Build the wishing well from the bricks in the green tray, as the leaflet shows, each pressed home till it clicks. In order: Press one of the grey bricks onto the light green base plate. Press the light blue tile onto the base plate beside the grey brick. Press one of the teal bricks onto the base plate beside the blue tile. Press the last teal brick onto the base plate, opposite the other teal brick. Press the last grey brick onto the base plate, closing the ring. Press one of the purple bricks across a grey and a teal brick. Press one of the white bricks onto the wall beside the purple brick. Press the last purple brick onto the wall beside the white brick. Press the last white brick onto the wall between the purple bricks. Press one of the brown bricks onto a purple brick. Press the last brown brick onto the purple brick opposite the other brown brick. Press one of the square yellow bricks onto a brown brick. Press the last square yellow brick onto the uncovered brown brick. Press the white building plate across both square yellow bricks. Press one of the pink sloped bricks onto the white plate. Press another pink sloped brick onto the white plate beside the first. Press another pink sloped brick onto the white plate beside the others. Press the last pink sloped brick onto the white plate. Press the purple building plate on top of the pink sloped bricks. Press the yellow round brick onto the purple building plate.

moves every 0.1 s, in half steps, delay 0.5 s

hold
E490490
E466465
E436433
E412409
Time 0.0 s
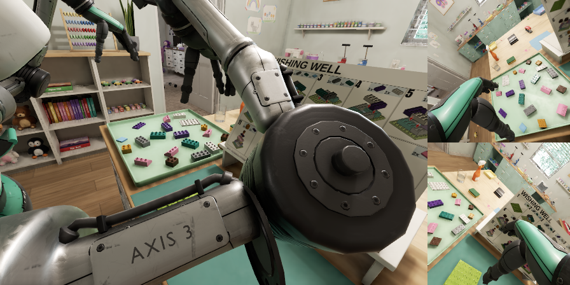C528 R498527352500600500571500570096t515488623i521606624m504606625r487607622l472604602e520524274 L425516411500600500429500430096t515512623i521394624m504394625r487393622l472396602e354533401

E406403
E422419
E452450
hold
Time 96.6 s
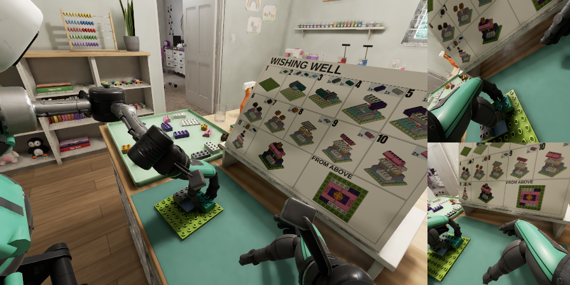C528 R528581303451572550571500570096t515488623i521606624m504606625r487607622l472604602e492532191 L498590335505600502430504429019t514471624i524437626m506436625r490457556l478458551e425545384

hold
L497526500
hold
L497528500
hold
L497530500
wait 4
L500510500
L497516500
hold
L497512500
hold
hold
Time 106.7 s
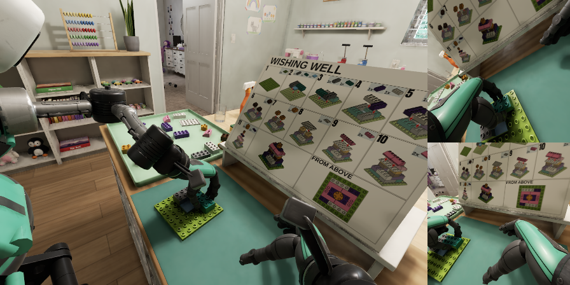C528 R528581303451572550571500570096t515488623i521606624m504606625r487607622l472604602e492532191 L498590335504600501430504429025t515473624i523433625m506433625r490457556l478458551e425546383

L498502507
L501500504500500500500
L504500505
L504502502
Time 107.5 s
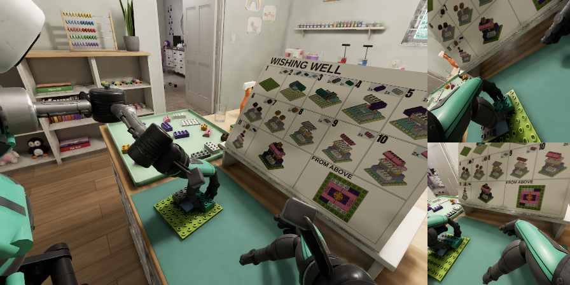C528 R529581303451572550571500570096t515488623i521606624m504606625r487607622l472604602e492532191 L498590336504600501429504429025t516474624i523433625m506433625r490457556l478458551e424546384

L503504495
L505502496
L502504499
L500506500
hold
L500508500t503469489
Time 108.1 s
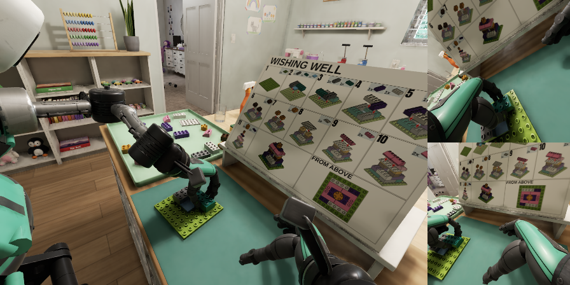C528 R528581303451572549571500570096t515488623i521606624m504606625r487607622l472604602e492532191 L498590336504600501430504429025t515474624i523433625m506433625r490457556l478458551e425546384

hold
L502506496
L502504493
L502504493
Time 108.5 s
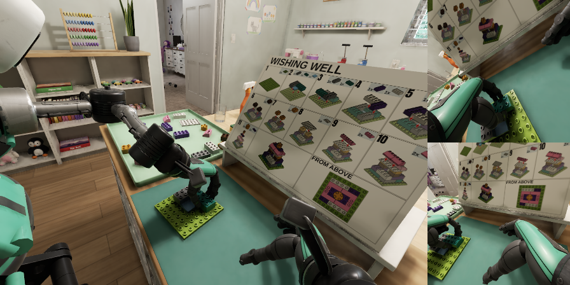C528 R528581303451572550571500570096t515488623i521606624m504606625r487607622l472604602e492532191 L498590336504600501430504429025t515474624i523433625m506433625r490457556l478458551e425546384

L503502490
L501502494
L499502498
L497504500
L497506500
hold
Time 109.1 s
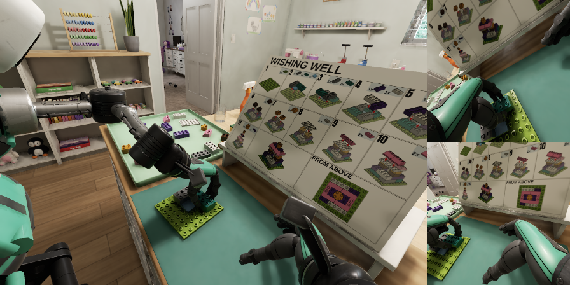C528 R528581303451572549571500570096t515488623i521606624m504606625r487607622l472604602e492532191 L498590335504600501430504429025t515474624i523433625m505433625r490457556l478458551e425547384

L499508498
L498506497
L495504494
L495504494
L493502495
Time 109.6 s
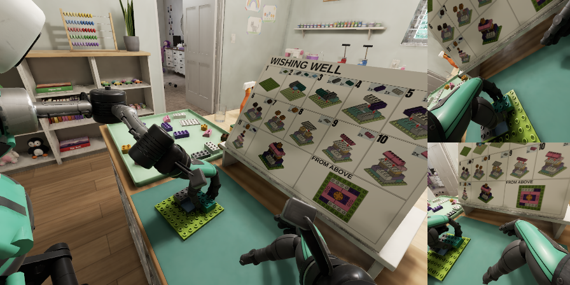C528 R529581303451572550571500570096t515488623i521606624m504606625r487607622l472604602e492532191 L498590335504600501430504429025t515473624i523433625m506433625r490457556l478458551e425547384

hold
L499502498
L500504500
L500506500
L500508500
hold
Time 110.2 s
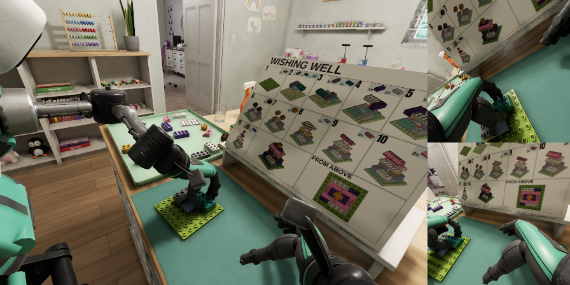C528 R529582303451572549571501570096t515488623i521606624m504606625r487607622l472604602e492532191 L498590335504600501430504429025t515473624i523433626m506432625r490457556l478458551e425547383

L499506498
L496504501
L497504502
L497502502
L498500504
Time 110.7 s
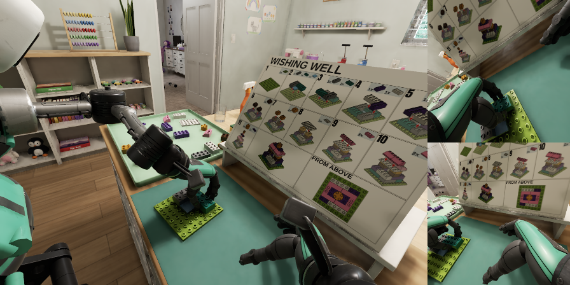C528 R528581303451572550571500570096t515488623i521606624m504606625r487607622l472604602e492532191 L498590335504600501430504429025t515473624i523433625m506432625r490457556l478458551e425547383

L497502505t502470488i499517494
L498500504
L501500504
L501502502
L500504500t501469489m500514495
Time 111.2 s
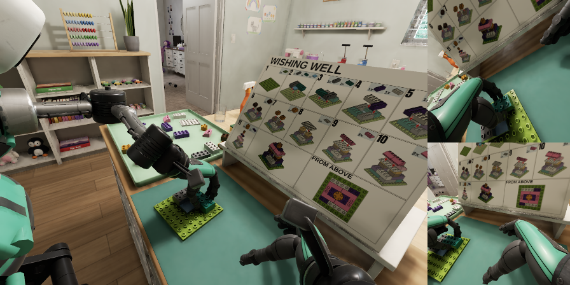C528 R529581303451572550571500570096t515488623i521606624m504606625r487607622l472604602e492532191 L498590335504600501429504429026t516473624i523433625m506432625r490457556l478458551e425547384

L500506500
hold
L500506497
L503506498
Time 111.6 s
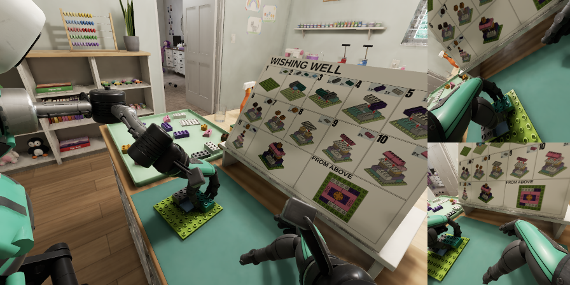C528 R529581303451572550571500570096t515488623i521606624m504606625r487607622l472604602e492532191 L498590336504600501430504429025t516474624i524434625m506433625r490457556l478458551e424547384

L506502498
hold
L505502496
L503500495
L502502499
L499504498
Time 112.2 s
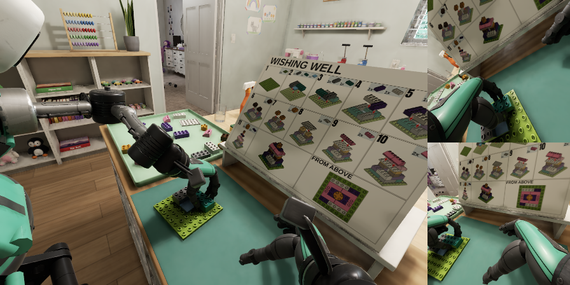C528 R528581303451572549571500570096t515488623i521606624m504606625r487607622l472604602e492532191 L498590336504600501430504429026t515474624i524434625m506433625r490457556l478458551e425547384

hold
L500506500
L500508500
L499506498
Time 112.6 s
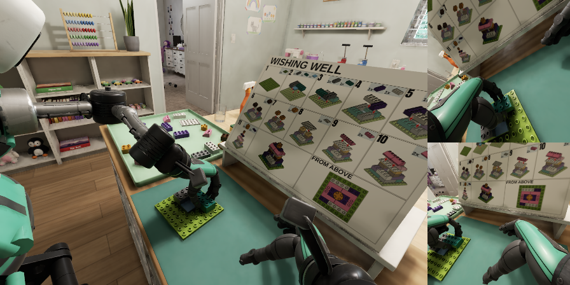C528 R529581303451572549571500570096t515488623i521606624m504606625r487607622l472604602e492532191 L498590335504600501430504429026t515474624i524434625m507433625r490457556l478458551e425547383

L499504496
Lt503469488i497515495
L496502495
L496500495
L496502495
L498500497
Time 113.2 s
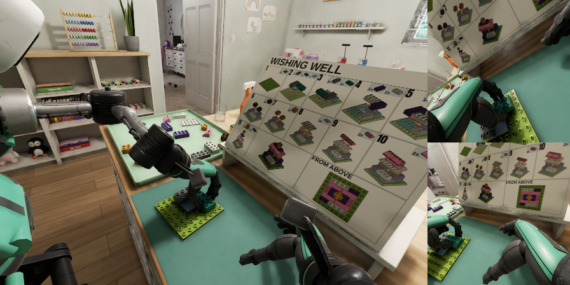C528 R529581303451572550571500570096t515488623i521606624m504606625r487607622l472604602e492532191 L498590335504600501430504429025t515474624i524434625m507433625r490457556l478458551e425547383

hold
L498502497
L497504500
Lt504470489i498517495m499516494
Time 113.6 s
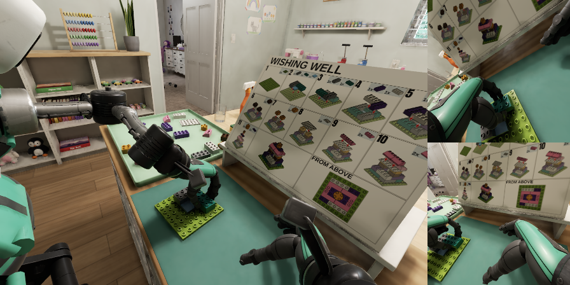C528 R529581303451572549571500570096t515488623i521606624m504606625r487607622l472604602e492532191 L498590335504600501430504429025t515473624i523433625m507432626r490457556l478458551e425547383

L499506498
L500506500
L498504501
hold
L498502501
hold
L500500503
hold
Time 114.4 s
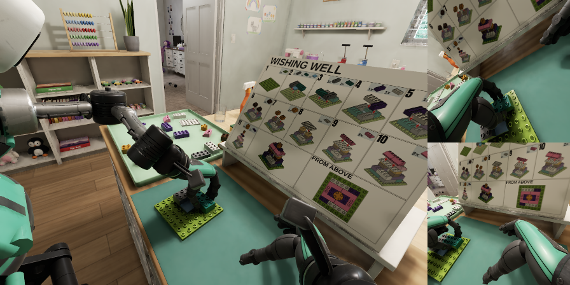C528 R529581303451572550571500570096t515488623i521606624m504606625r487607622l472604602e492532191 L498590335504600501429504429025t515473624i523433625m506432626r490457556l478458551e425547383

L500498503
hold
L498502501
L500506500
L500508500
L499508498
hold
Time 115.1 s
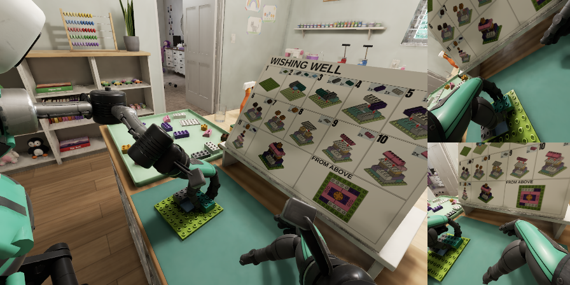C528 R529581303451572549571500570096t515488623i521606624m504606625r487607622l472604602e492532191 L498590335504600501430504429026t515473624i523433625m506433626r490457556l478458551e425547384

L502506499
L502504496
L500504497
L500502497
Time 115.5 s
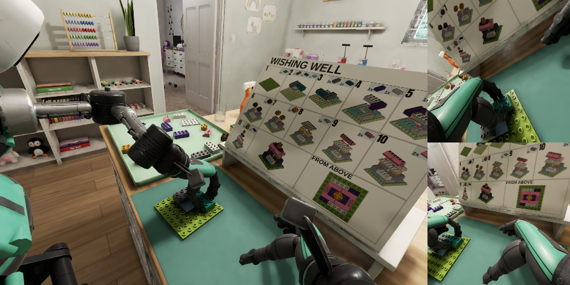C528 R528581303451572550571500570096t515488623i521606624m504606625r487607622l472604602e492532191 L498590335505600501430504429025t515473624i523433625m506433626r490457556l478458551e424548384

L502502496
hold
L502498493
L500500497
L498504501
L498506504
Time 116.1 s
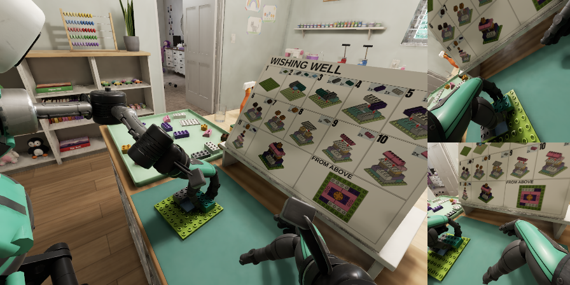C528 R529581303451572549571500570096t515488623i521606624m504606625r487607622l472604602e492532191 L498590335504600501430504429025t515473624i523433625m506433626r490457556l478458551e425548383

hold
L498508501
L500508503
L498504504
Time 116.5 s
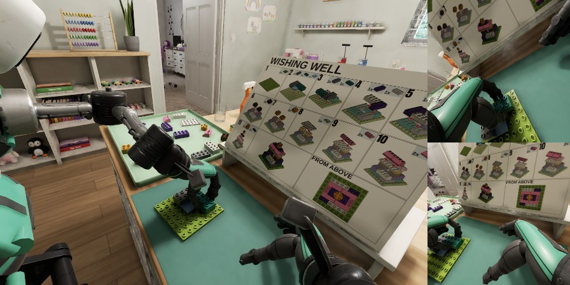C528 R529581303451572550571500570096t515488623i521606624m504606625r487607622l472604602e492532191 L498590334504600501430504429026t515474624i523433625m506433626r490457556l478458551e425548383

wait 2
L497502505
L498502504
L500504500
L500506500
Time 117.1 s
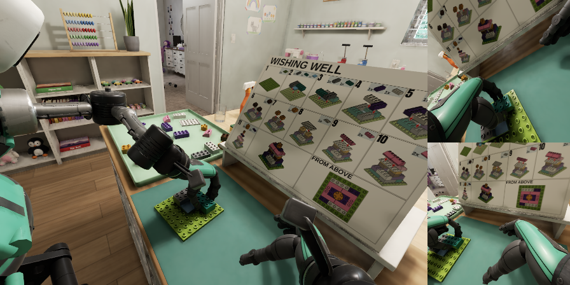C528 R529581303451572550571500570096t515488623i521606624m504606625r487607622l472604602e492532191 L498590335504600501429504429025t516474624i523433625m506433625r490457556l478458551e425548383

hold
L500508500
L498506501
L497504500
L498504501
L498502501
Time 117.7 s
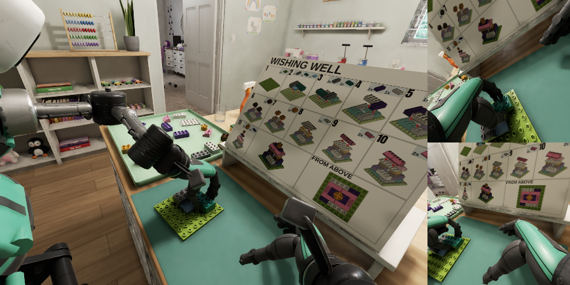C528 R528581303451572550571500570096t515488623i521606624m504606625r487607622l472604602e492532191 L498590335504600501430504429025t516474624i523433625m506433625r490457556l478458551e425548383

hold
L496502501
L497498502
L498500504
L498502501
L499506498t502470489
L500508500
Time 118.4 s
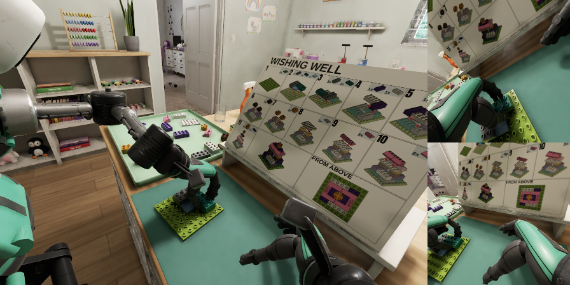C528 R529581303451572550571500570096t515488623i521606624m504606625r487607622l472604602e492532191 L498590335504600501430504429025t516474624i523433625m506433626r490457556l478458551e425548383

L499508498
L500506497
L502504499
L503504500
L502504499
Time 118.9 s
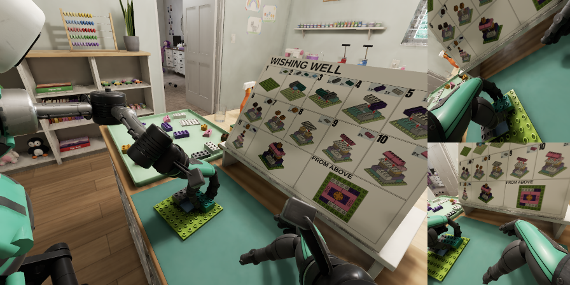C528 R529581303451572550571500570096t515488623i521606624m504606625r487607622l472604602e492532191 L498590335504600501430504429025t516474624i523433625m506433625r490457556l478458551e424548384

L503500498
L504502499
L506502498
L503498498
L500500500
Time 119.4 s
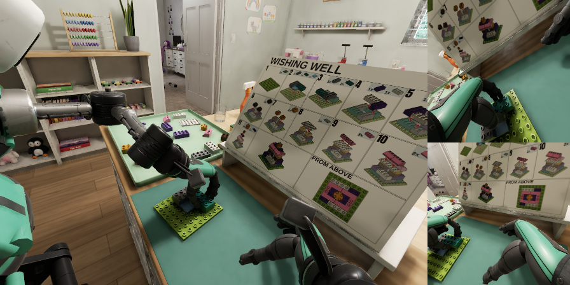C528 R528581303451572549571500570096t515488623i521606624m504606625r487607622l472604602e492532191 L498590335504600501430504429025t516474624i523433625m506433625r490457556l478458551e424548384

L498504501
L498506501
L498508501
L498510501
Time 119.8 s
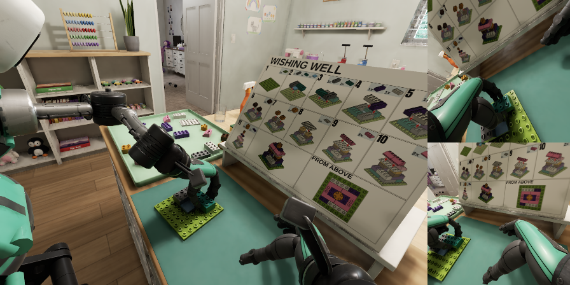C528 R528581303451572549571500570096t515488623i521606624m504606625r487607622l472604602e492532191 L498590335504600501430504429025t515474624i523434625m506433626r490457556l478458551e425548383

L498508501
hold
hold
hold
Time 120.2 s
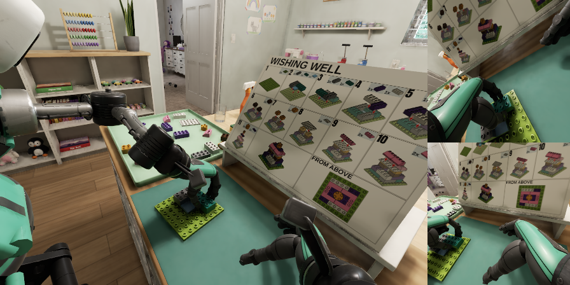C528 R529581303451572550571500570096t515488623i521606624m504606625r487607622l472604602e492532191 L498590335505600501430504429025t515474624i523434625m506433625r490457556l478458551e425548383

L498512501
L497516500
L497520500
L498522501
L498522501
L497522502t503469488i499515495m499515494
L497524502
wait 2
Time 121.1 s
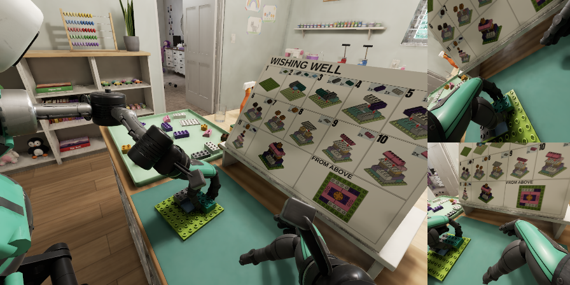C528 R528581303451572550571500570096t515488623i521606624m504606625r487607622l472604602e492532191 L498591335505600501430504429025t515474624i523434625m506433625r490457556l478458551e425549383

L498524501
hold
hold
hold
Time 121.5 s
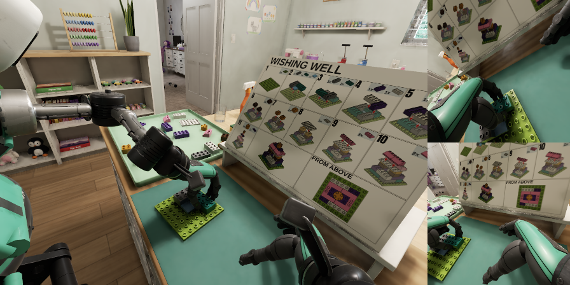C528 R528581303451572550571500570096t515488623i521606624m504606625r487607622l472604602e492532191 L498591335505600501430505429025t515474624i524434625m506433625r490457556l478458551e424549383

L498530501
L498532501
L498534501
L498534501
L498536501
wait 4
L501510502500500503500
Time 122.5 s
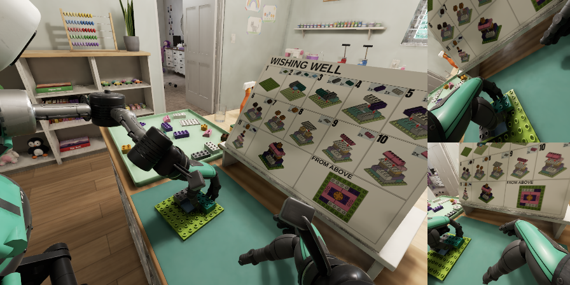C528 R528581302451572550571500570096t515488623i521606624m504606625r487607622l472604602e492532191 L498591335506600501430505429025t515474623i524434625m506433625r490457556l478458551e424549383

L498516501501500504500
L497512500
L496504501
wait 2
L497504500
hold
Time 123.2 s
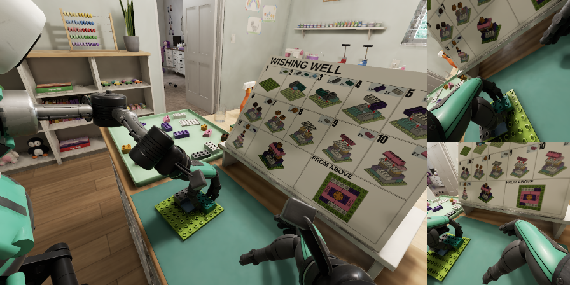C528 R529581303451572550571500570096t515488623i521606624m504606625r487607622l472604602e492532191 L498591335504600501430504429025t515474624i524434625m506433625r490457556l478458551e425550383

L500500500500500500500
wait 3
Lt502473491i498513496m500513495
Lt501488498i499505499m500506499
Lt500501500i500499500m500499500
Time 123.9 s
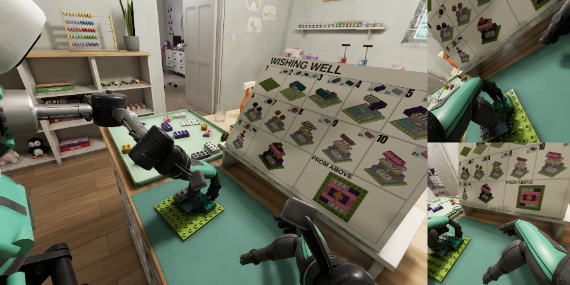C528 R529581303451572550571500570096t515488623i521606624m504606625r487607622l472604602e492532191 L498591335504600501430504429026t515474624i524434625m506433625r490457556l478458551e425549383

Lt500501500
Lt500501500i500498500m500498500
Lt500501500i500498500m500498500
Lt500504500i500496500m500496500
Li500496500m500496500r500503503l500501501
Lr500502506l501502506
Lt500501500r500501505l501502504
Lr500500503l501502504
L498500501498500501500r500499504l500501504
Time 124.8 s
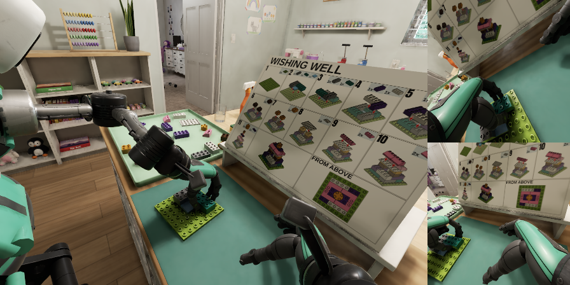C528 R529581303451572550571500570096t515488623i521606624m504606625r487607622l472604602e492532191 L498591335504600501430504429033t515478624i524430625m506430625r490457556l478458551e425549383

L497502502498500504500t500499500l500500504
L498500501497502505500
L498496501498502507500r500500502
L498494501498502507500
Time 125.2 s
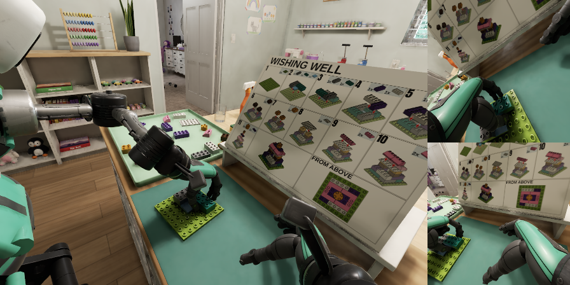C528 R529581303451572550571500570096t515488623i521606624m504606625r487607622l472604602e492532191 L498591335504600501430504429038t515480624i524427625m506427625r490459561l479461555e425549383

L500494500498502504500r500501501
hold
hold
hold
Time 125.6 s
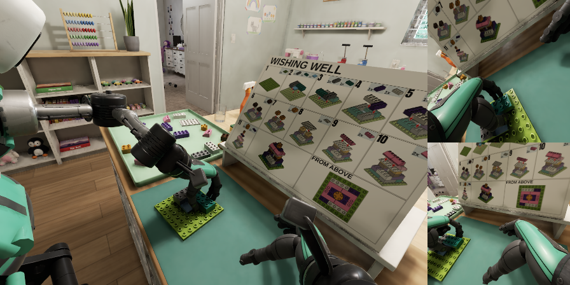C528 R529581303451572550571500570096t515488623i521606624m504606625r487607622l472604602e492532191 L498591335501600499429500430038t516480624i524427625m506427625r490459565l478461559e424550383

L497498502
L494498505
L493498508
L493498508
hold
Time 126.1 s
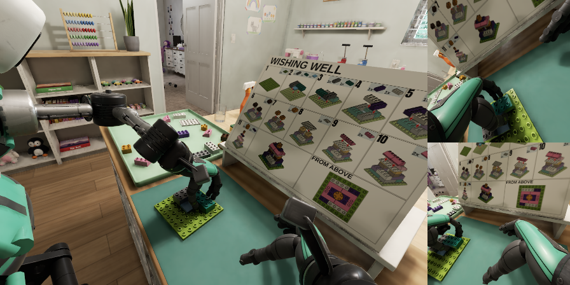C528 R529581303451572550571500570096t515488623i521606624m504606625r487607622l472604602e492532191 L498590335499600499428498430037t515479624i524427625m506427625r490460566l479461559e425549383

hold
L499500498
hold
hold
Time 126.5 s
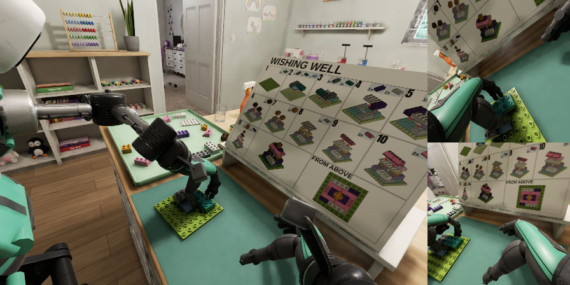C528 R529581303451572550571500570096t515488623i521606624m504606625r487607622l472604602e492532191 L497590337499600499428498430037t515479624i524427625m506427625r490460566l479461559e423549384

L500500500
Lt500496500i500504500m500505500
hold
Lt500496500i500504500m500505500
Lt500497500i500504500
Lt500497500i500504500m501500500
Li499502500m500503499
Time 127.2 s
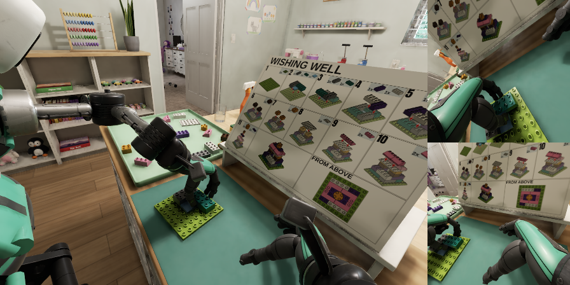C528 R529581303451572550571500570096t515488623i521606624m504606625r487607622l472604602e492532191 L496590337499600499428498430037t515479624i524427625m506427625r490460566l479461559e423549385

Lt501486496i499506498m500508497r500500498l500500498
Lt502476492i498511496m499513495r500500497l501500497
Lt502473491i498513496m499513495
Lt502473491i498513496m499514495r500500497l501499497
Lt502474491r500500497
Ll500500498
Lr500500497l500500498
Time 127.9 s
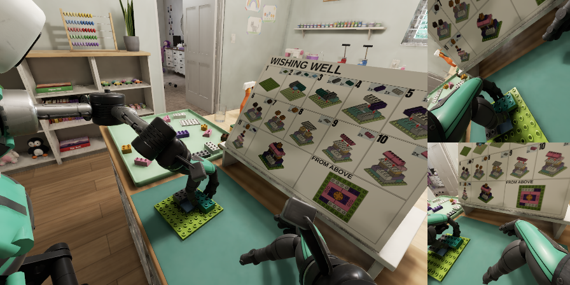C528 R529581303451572549571500570096t515488623i521606624m504606625r487607622l472604602e492532191 L496590337499600499428498430027t515474624i524432625m506432625r490460565l478461558e423549385

hold
Lr500499497l500499498
hold
hold
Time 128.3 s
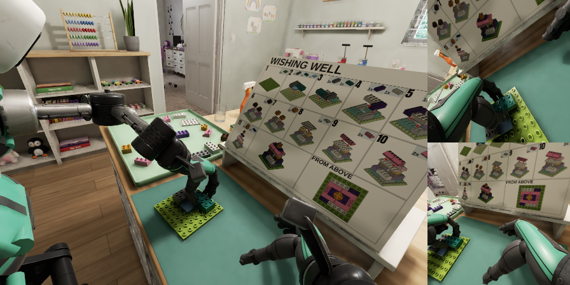C528 R529581303451572549571500570096t515488623i521606624m504606625r487607622l472604602e492532191 L496590337499600499428498430026t515474624i523432625m506433625r490460561l479460555e423549385

L500502500r500499498l500499499
L500508500
L500512500
L500518500r499498499
L500520500
L500522500
L500522500
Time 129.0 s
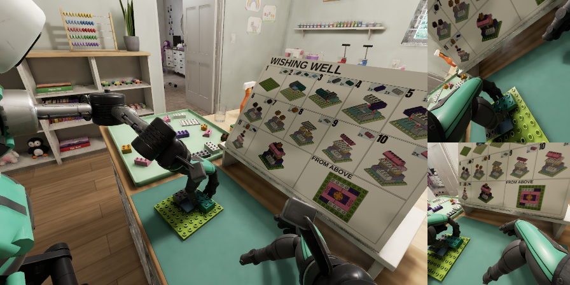C528 R529581303451572550571500570096t515488623i521606624m504606625r487607622l472604602e492532191 L497590337499600499428498430026t515473624i523433625m506433625r490458557l478459552e423549385

L500524500
hold
hold
L500506500
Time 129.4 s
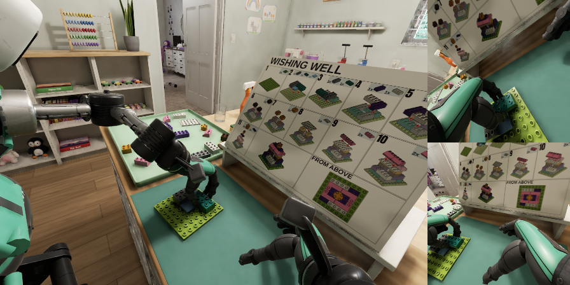C528 R528581303451572550571500570096t515488623i521606624m504606625r487607622l472604602e492532191 L497590337500600499428499430026t515474624i523433624m505433625r490457556l478458551e423550384

L500508500
L499508498
L499502498
hold
hold
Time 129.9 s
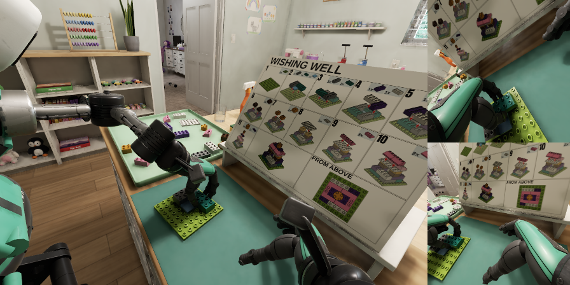C528 R528581303451572550571500570096t515488623i521606624m504606625r487607622l472604602e492532191 L497591337500600499428499430026t515474624i523433624m505434624r490457556l478458551e423550385

hold
L499502498t501486497i500506499m500507498
L499500498t500501500i500501500m500501500
Li500499500m500499500
L499500498t500501500i500499500m500499500
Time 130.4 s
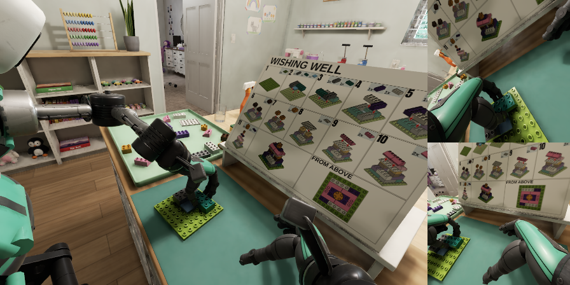C528 R529581303451572550571500570096t515488623i521606624m504606625r487607622l472604602e492532191 L497590337499600499428498430026t515474624i523433625m505433625r490457556l478458551e423550384

L499496498t500501500i500498500m500498500
L499490498t500502500i500497500m500497500
L500484500t500507500i500493500m500492500r500502504l500501502
L500478500t500506500m500494500r500501503l501502505
L500470500m501496500r500502507l500501504e502470503
L500468500r500500504e502456503
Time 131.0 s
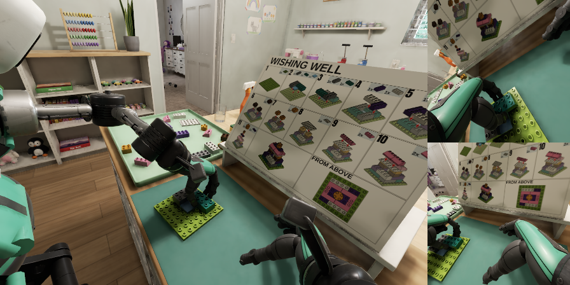C528 R529581303451572550571500570096t515488623i521606624m504606625r487607622l472604602e492532191 L496590336499600499428498430031t515477624i523431625m505431625r490457556l478458551e423550384

L500478500r500500504l500500502e501468502
Lm500499500r500500502
Lr500500502l500500502
Ll500500502
